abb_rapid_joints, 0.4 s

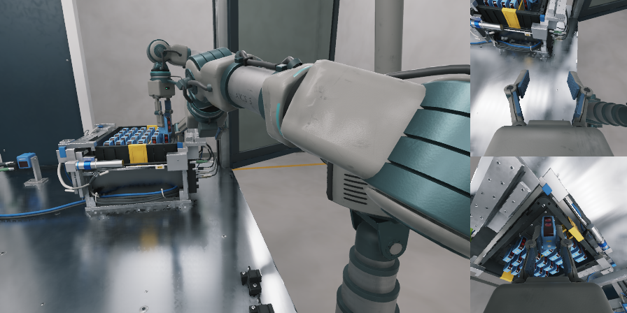R joints -32 146 44 63 -49 98 55, 569 -348 277, 0 1 -100, 64 77 1, 21. L joints 127 39 -92 107 132 -45 -18, 459 -34 293, 10 -81 -57, -99 -12 0, 70. Torso joints 246. Base. Camera 465 558 413, -14 -95 -28, -99 15 -1
T_ROB_R: MoveAbsJ [-32.2,146.2,43.7,62.7,-49.2,97.6,54.9], vmax, fine, tool0;
T_ROB_R: g_MoveTo 20.7;
T_ROB_L: MoveAbsJ [127.2,39.2,-92.3,107.3,131.9,-45.3,-18.5], vmax, fine, tool0;
T_ROB_L: g_MoveTo 69.8;
Set_torso [246.1];
Set_base [0.0,0.0,0.0];

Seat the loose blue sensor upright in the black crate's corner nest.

T_ROB_R: MoveAbsJ [-32.7,146.2,42.4,61.9,-49.1,96.9,70.1], vmax, fine, tool0;
T_ROB_R: g_MoveTo 0.0;
T_ROB_L: MoveAbsJ [127.1,39.2,-92.3,107.3,131.8,-45.3,-18.5], vmax, fine, tool0;
Set_base [0.0,-0.1,0.0];
